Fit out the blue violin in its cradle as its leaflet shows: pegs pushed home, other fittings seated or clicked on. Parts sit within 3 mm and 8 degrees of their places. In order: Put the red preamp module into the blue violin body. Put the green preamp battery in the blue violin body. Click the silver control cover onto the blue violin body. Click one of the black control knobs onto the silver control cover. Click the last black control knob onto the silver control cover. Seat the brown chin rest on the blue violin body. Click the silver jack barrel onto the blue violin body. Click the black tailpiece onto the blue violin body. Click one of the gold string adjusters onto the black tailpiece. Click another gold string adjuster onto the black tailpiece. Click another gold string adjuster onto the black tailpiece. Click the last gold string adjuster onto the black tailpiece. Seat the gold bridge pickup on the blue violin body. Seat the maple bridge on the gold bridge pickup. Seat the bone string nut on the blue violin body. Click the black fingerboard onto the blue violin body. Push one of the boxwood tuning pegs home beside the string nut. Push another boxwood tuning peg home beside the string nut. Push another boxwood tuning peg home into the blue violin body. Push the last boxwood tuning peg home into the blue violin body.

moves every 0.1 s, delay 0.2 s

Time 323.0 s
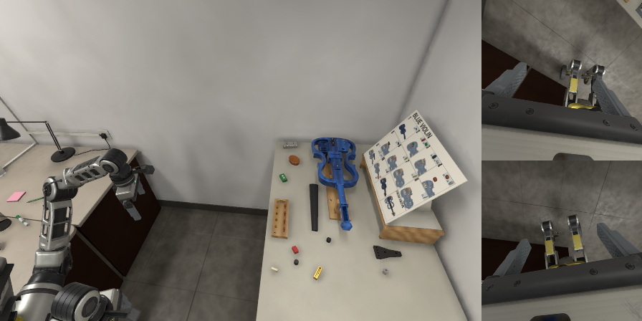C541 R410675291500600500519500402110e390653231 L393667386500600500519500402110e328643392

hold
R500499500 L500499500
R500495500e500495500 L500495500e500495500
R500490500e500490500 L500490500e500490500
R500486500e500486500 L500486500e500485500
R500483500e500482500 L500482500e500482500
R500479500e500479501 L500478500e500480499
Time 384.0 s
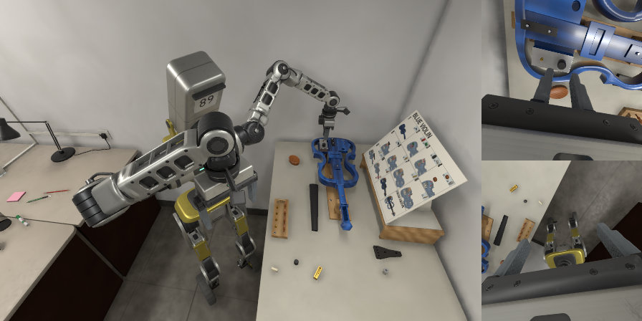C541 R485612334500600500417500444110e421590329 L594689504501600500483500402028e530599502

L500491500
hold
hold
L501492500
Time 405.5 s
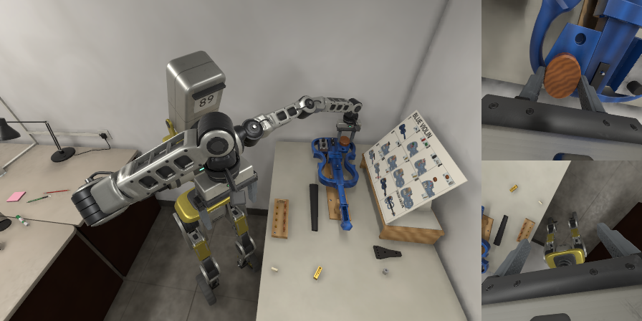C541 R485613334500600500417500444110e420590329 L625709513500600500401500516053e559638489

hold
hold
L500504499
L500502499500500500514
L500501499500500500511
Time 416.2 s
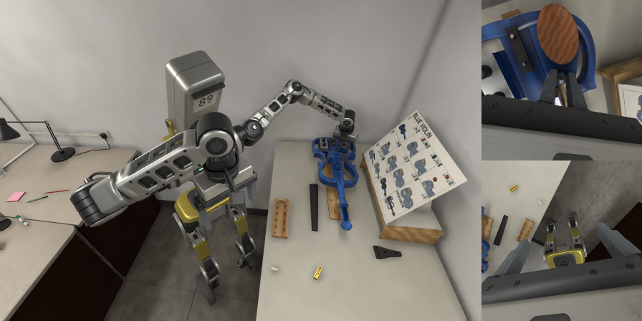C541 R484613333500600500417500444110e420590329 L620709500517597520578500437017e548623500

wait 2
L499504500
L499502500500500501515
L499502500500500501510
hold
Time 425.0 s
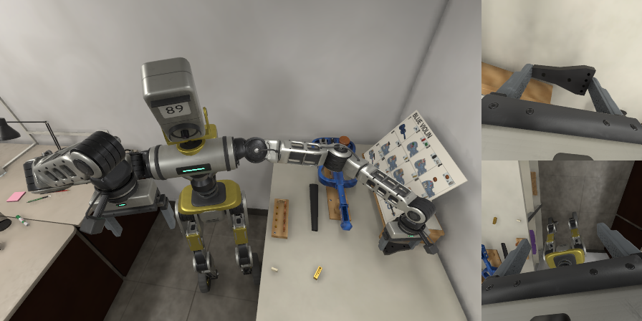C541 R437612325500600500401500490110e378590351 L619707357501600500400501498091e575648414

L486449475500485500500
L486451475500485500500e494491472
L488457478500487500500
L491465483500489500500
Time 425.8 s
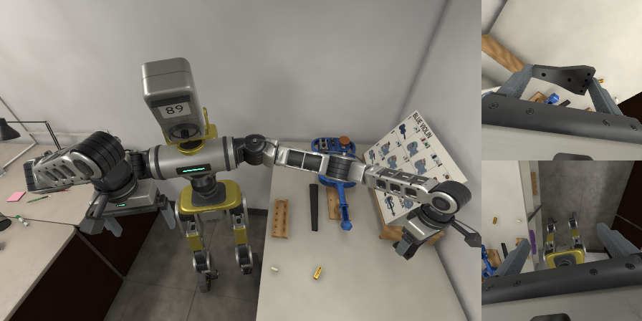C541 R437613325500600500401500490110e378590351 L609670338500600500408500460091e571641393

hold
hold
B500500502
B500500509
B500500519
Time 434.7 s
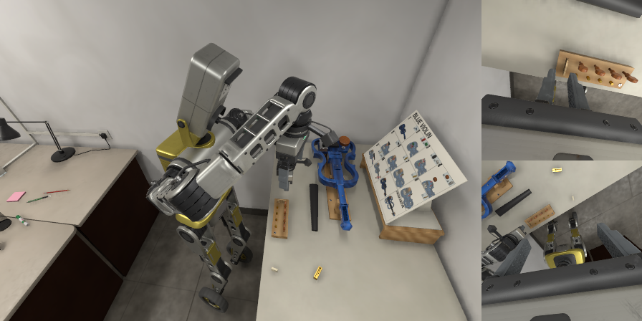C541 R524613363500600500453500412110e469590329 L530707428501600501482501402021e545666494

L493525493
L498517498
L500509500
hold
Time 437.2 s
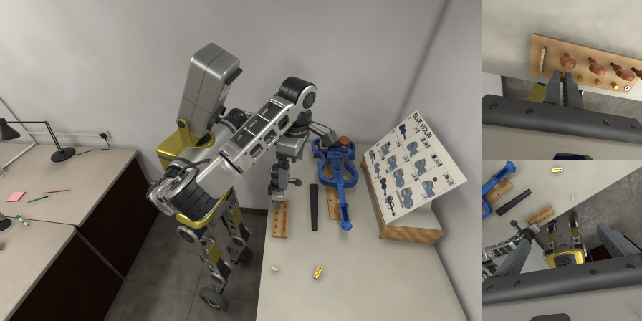C541 R524613364500600500453500412110e469590329 L524721422500600500482500402007e543672492

L528468528
L536480535
L539490538
L540494538
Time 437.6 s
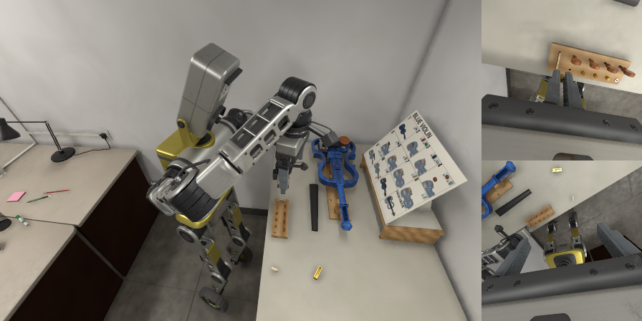C541 R524613364500600500453500412110e469590329 L533705432500600499482499402007e543660505

L540496538
L540496539
L540496539
L540495539
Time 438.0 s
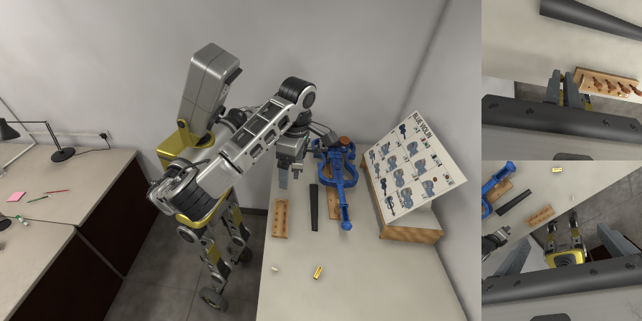C541 R524613364500600500453500412110e469590329 L551702449499600499483499402007e534650521

L540495539
L540496539
L539496539
L539496539501500499500
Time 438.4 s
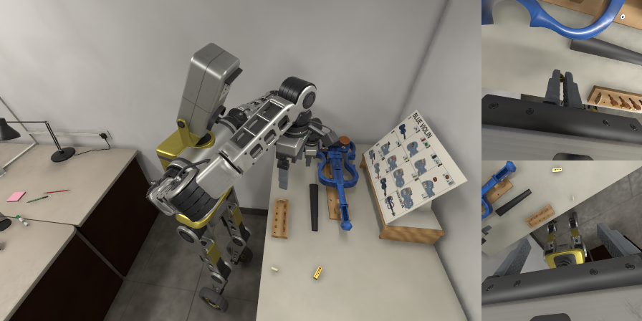C541 R524613364500600500453500412110e469590329 L566700465499600499483499402007e529644527

L540495539
L540495538
L540496538501500500500
L539496536e512504489
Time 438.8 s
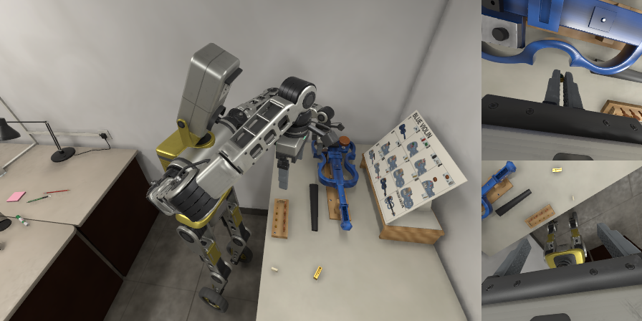C541 R524613364500600500453500412110e469590329 L583698483500600499483499401007e527643528

L535497533e514503487
L528503527
L520510519
L511512509
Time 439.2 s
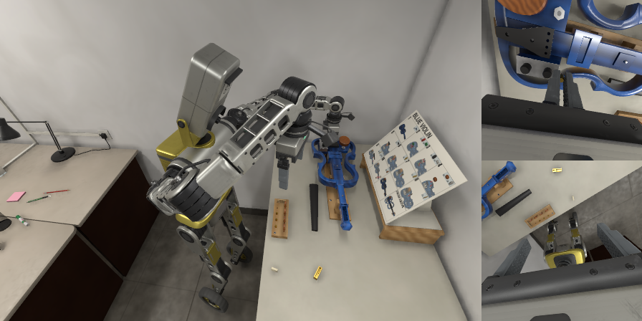C541 R524613364500600500453500412110e469590329 L601697501499600499483499401007e533645523

L503513502
hold
L500503499
hold
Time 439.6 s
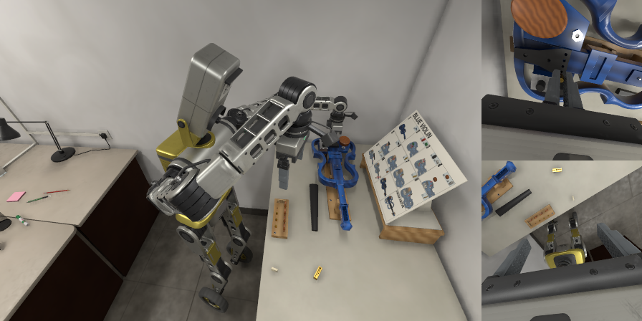C541 R524613364500600500453500412110e469590329 L605702505500600500483500401007e534647521

hold
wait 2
L500501500
L500502500
L500504500
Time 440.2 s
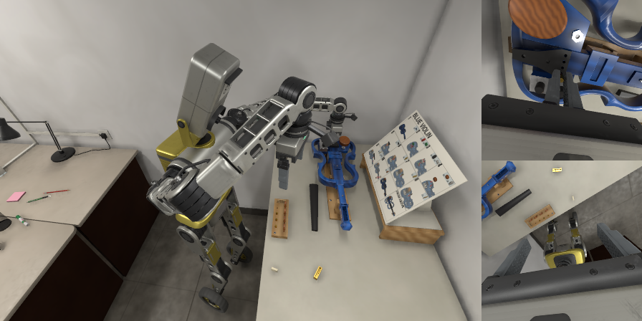C541 R524613364500600500453500412110e469590329 L605702505500600500483500401007e535647521

L500504500
L500504500
L500504500
L500505499
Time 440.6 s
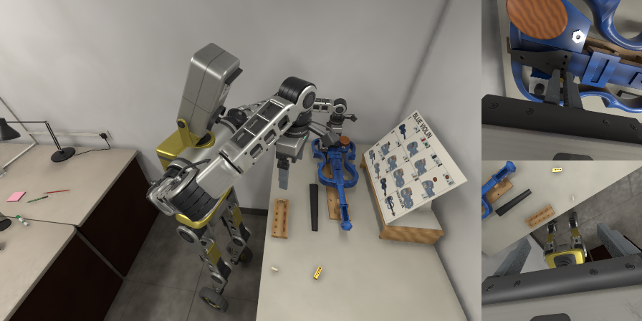C541 R524613364500600500453500412110e469590329 L605704505500600500483500401007e535647521

L500505500
L500504500
L500505500
L500507499
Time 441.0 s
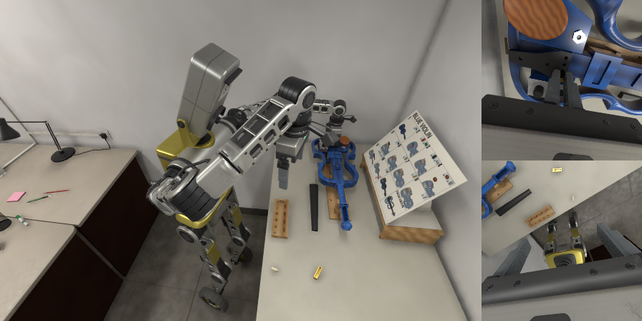C541 R524612364500600500453500412110e469590329 L605705505500600500483500401007e535648521

hold
hold
L500505500
L500503500500500501514
L500503500500500501509
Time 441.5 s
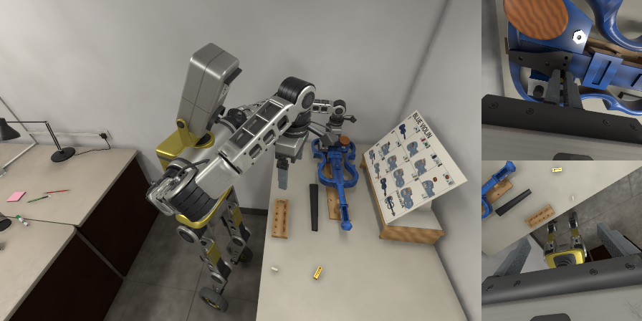C541 R524613363500600500453500412110e469590329 L605705505500600500483500401007e535648521

hold
hold
L500498500
L500491500
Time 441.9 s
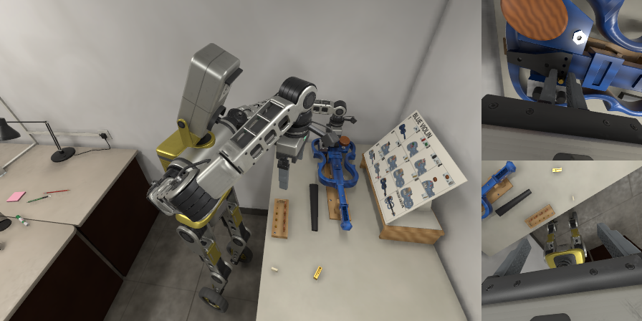C541 R524613364500600500453500412110e469590329 L605706504499600500483500401016e535648520

L499484498
L493482492
L485484483500500499505
L474489473
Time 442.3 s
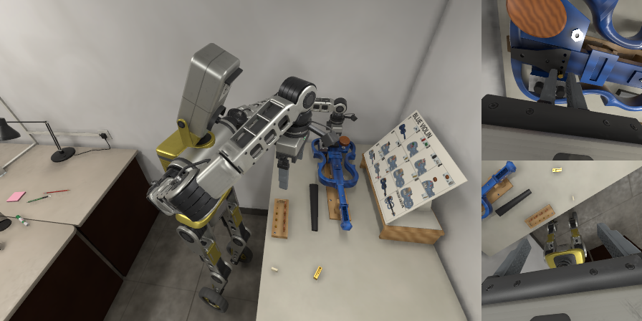C541 R524613364500600500453500412110e469590329 L603701503499600500483500401016e534646521

L466492465
L462493460
L461493458
L461494458
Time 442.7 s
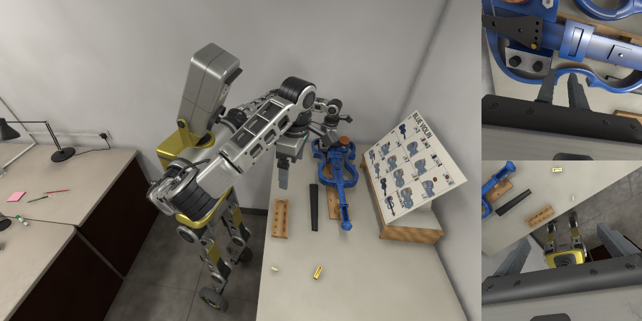C541 R524613364500600500453500412110e469590329 L590696488501600500483501401021e529643527

L460495458
L460497458
L460500458e508504493
L461504457499501501500
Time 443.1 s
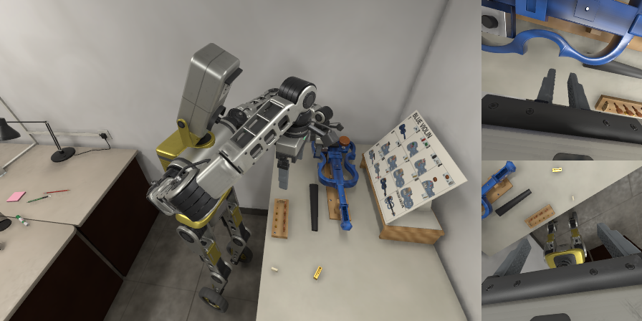C541 R524613364500600500453500412110e469590329 L573694470501600501483501401021e529644526

L461506457
L461509458
L461512459
L461515460
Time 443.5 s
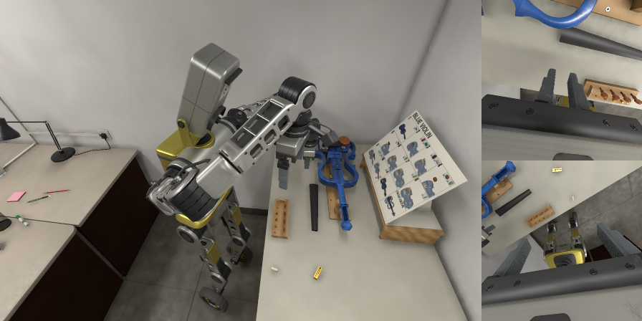C541 R524613364500600500453500412110e469590329 L556696450500600500482500402021e536649519

L462517460
L463518461
L463518461e513524457
L464518462e510523455
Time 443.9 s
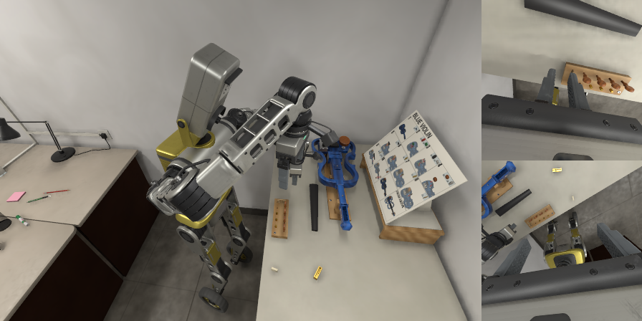C541 R524613364500600500453500412110e469590329 L539704432500600500482500402021e544660503

L466518464e505523456
L472518471
L480517479
L489516488
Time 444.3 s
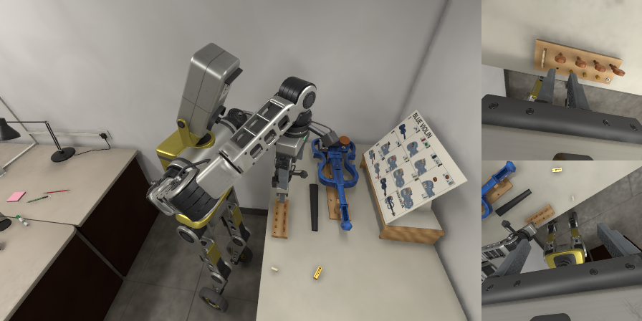C541 R524612363500600500453500412110e469590329 L525712417500600501482501402021e547670484

L497514496
L500508500
hold
hold
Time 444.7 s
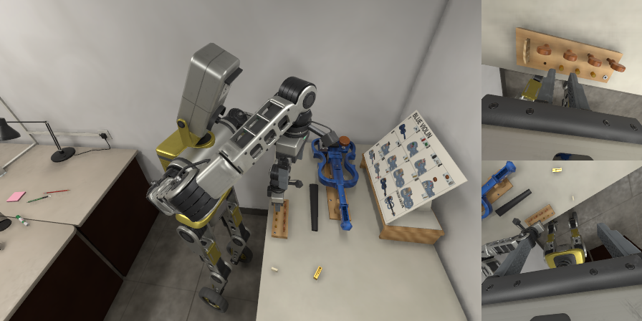C541 R524613364500600500453500412110e469590329 L522718414500600500482500402021e545674481

L500500500
L500501500
L500507500
L500513499
L500516499
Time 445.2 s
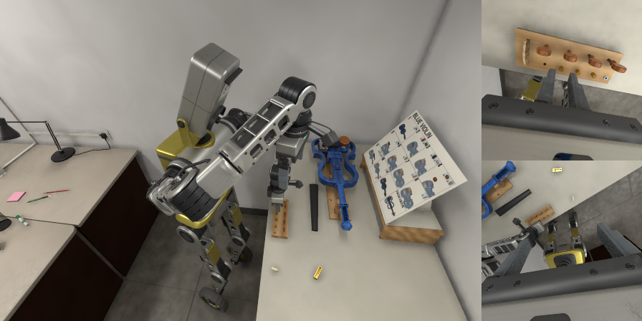C541 R524613364500600500453500412110e469590329 L522719414500600500482500402021e545674481

L500517500
L500515500
L500512500
L500507500
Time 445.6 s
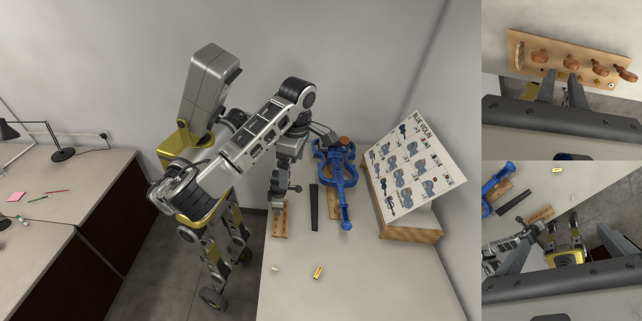C541 R524613364500600500453500412110e469590329 L522726413500600500482500402021e543677482

L500503500500500500479
hold
hold
hold
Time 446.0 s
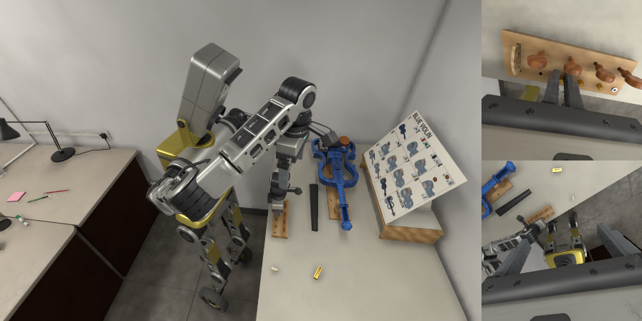C541 R524613364500600500453500412110e469590329 L522728413500600500482500402007e543677482

L500498500
L500488500
L501476501
L504463505
L510455511e515471506
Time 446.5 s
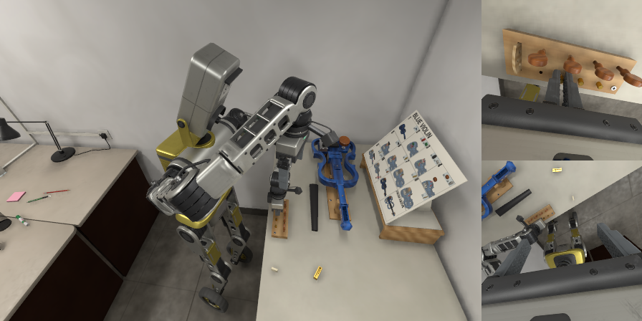C541 R524613364500600500453500412110e469590329 L522724413500600500482500402007e544676482

L521460522e514461523
L532470532e504466540
L538482538e494473550
L540491541
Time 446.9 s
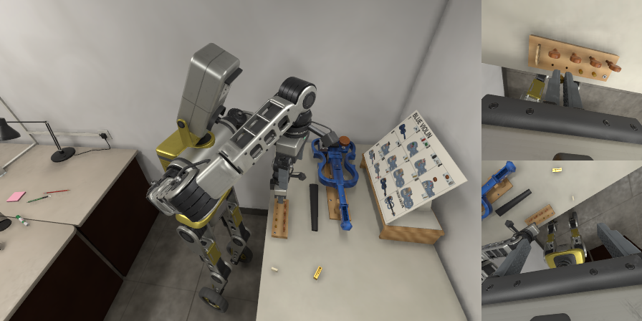C541 R524613363500600500453500412110e469590329 L529707421500600500482500402007e548662492

L541495541
L541496541
L541496542
L541496542
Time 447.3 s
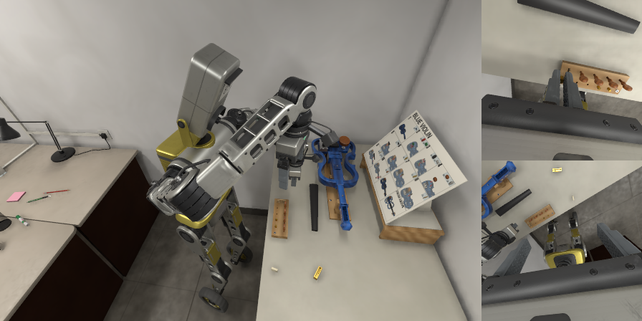C541 R524613364500600500453500412110e469590329 L546703439500600500482500402007e540652513

L541496542
L542496541
L542496542
L541495542
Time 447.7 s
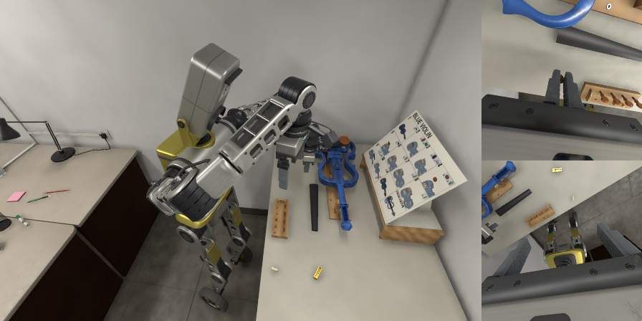C541 R524613364500600500453500412110e469590329 L562701456499600500482500402007e533647522

L541495542
L541496541
L541495541
L541495541
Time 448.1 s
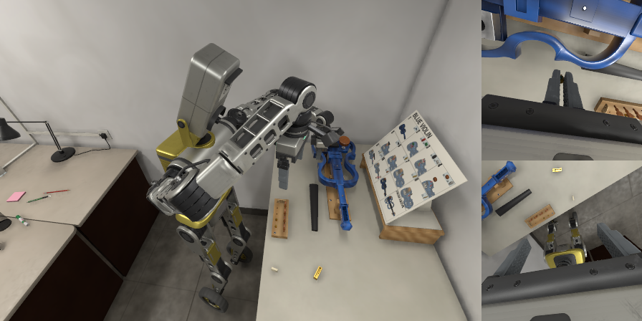C541 R524613364500600500453500412110e469590329 L582699477499600499482499402007e530643526

L540496540
L538497537
L531502530
L522509522
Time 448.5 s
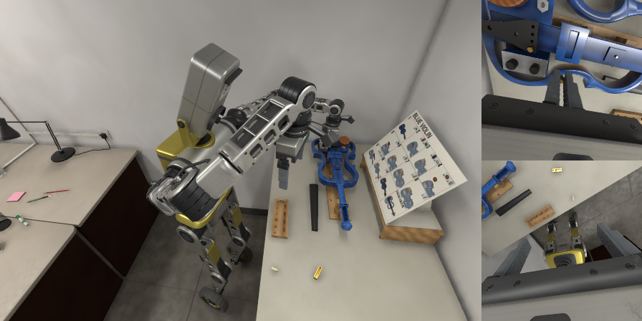C541 R524613364500600500453500412110e469590329 L600697496499600499482499402007e534645522

L512513511
L504514503
L501509499501500500500
hold
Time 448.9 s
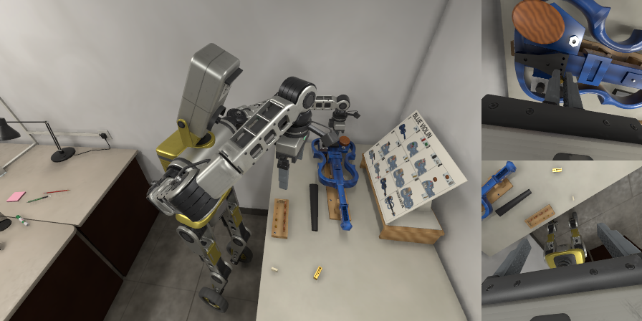C541 R524613364500600500453500412110e469590329 L607701504499600499482499402007e537647518

hold
hold
hold
L500500500
L499501500
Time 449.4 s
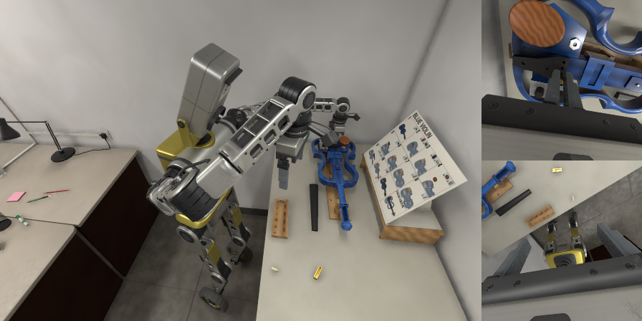C541 R524613364500600500453500412110e469590329 L608702504499600500482500402007e537648518

L499502500
L500502500
L500503500
L500504500
L500505500
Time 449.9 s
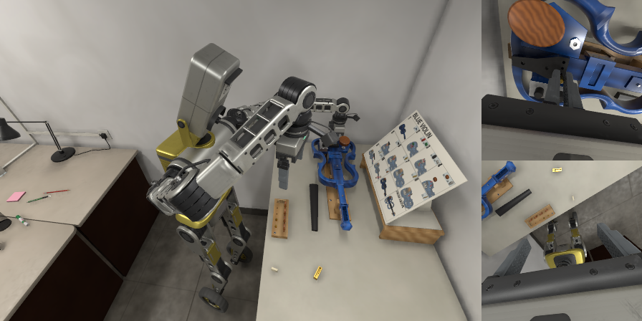C541 R524613364500600500453500412110e469590329 L608703504499600500482500402007e537648518

L500505500
L500505500
L500504500
L500504500
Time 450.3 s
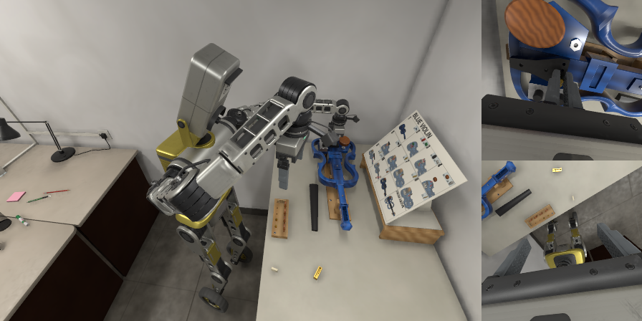C541 R524613364500600500453500412110e469590329 L607705504499600500482500402007e537648518

L500505500
L499505500
L499506500
hold
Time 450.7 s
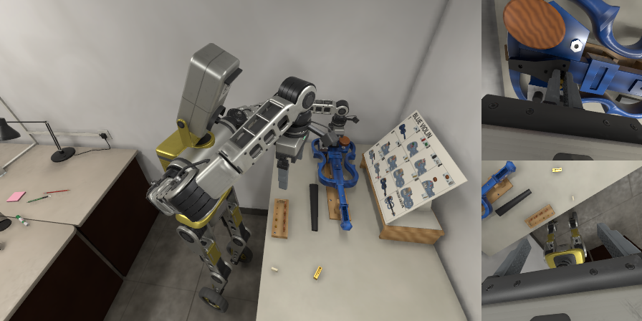C541 R524612363500600500453500412110e469590329 L608706504500600500482500402007e537649518

hold
L499504500
L499502500500500501514
L499502500500500500509
L500501500
hold
L500498500
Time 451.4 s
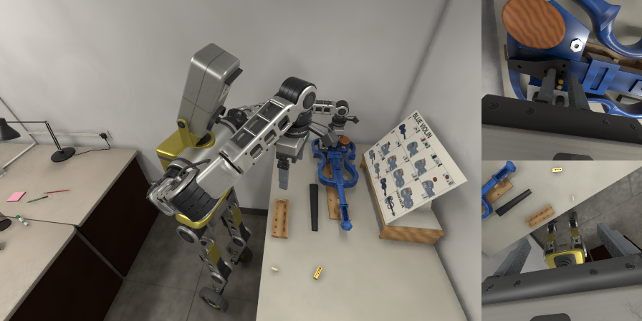C541 R524613364500600500453500412110e469590329 L607706504500600500482500402016e537649518

L500492500
L499485499
L493484492
L486488484500500500505
